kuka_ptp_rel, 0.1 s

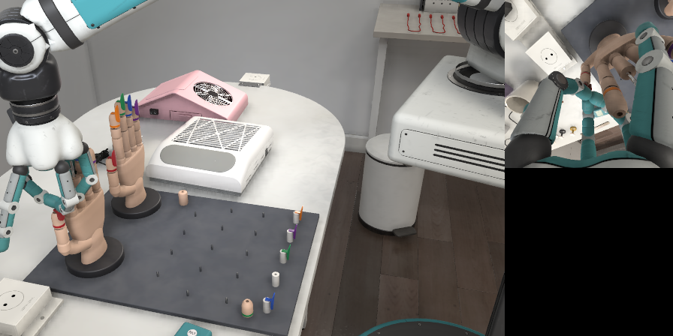R joints -46 59 54 -1 67 -152, 560 504 166, 0 -2 -100, -95 -31 0, 0, tips 0 -7 132, 92 -30 144, 5 5 133, -5 5 133, -97 -32 142. Torso joints 683. Camera -13 907 598, 44 -74 -50, -86 -51 -1

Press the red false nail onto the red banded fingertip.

; hold
